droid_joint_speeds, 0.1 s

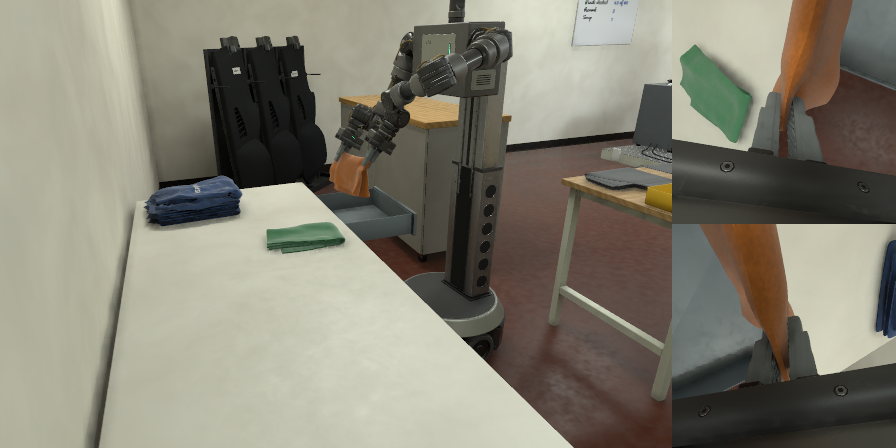R joints 20 12 -42 108 -10 -92 -38, 530 -109 980, 53 -3 -85, 85 0 53, 9. L joints 79 23 -110 113 -54 -49 76, 516 104 1005, 52 -18 -84, -85 0 -53, 9. Torso joints 925. Base. Camera 1363 1634 1446, -39 -84 -36, -90 43 -2

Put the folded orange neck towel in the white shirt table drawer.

[0.01, -0.01, -0.01, -0.02, 0.00, 0.00, 0.00, 0.96, 0.00, 0.01, 0.00, -0.01, 0.03, 0.01, -0.03, 0.96, 0.000, 0.001, 0.000, -0.36]
